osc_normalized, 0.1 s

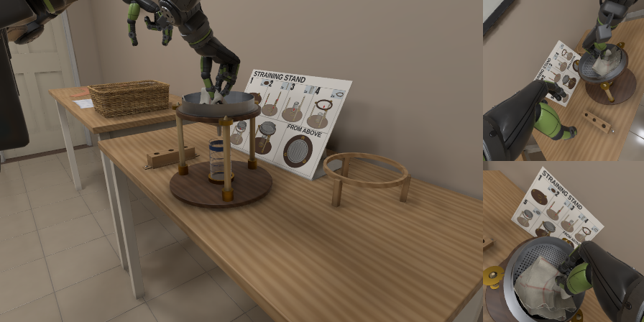R 510 65 253, 0 0 -100, 99 11 0, 0, tips 15 31 123, 22 43 123, 4 42 123, -10 43 56, -22 42 51. L 436 308 374, 0 0 -100, -87 50 0, 67, tips 15 -6 124, 24 -88 125, 7 -88 126, -10 -41 66, -21 -39 60. Base. Camera 101 -621 395, 53 76 -38, 82 -57 -1

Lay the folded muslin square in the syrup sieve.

[0.012, 0.001, -0.008, 0.000, 0.000, 0.000, 1.00, 0.000, 0.000, 0.000, 0.000, 0.000, 0.000, 0.000, 0.000, 0.000, 0.000, 0.000, 0.000, 0.000, 0.000, 0.000, 0.000, 0.000, 0.000, 0.000, 0.000, 0.000, -0.40, 0.000, 0.000, 0.000, 0.000, 0.000, 0.000, 0.000, 0.000, 0.000, 0.000, 0.000, 0.000, 0.000, 0.000, 0.000, 0.000, 0.000, 0.000]
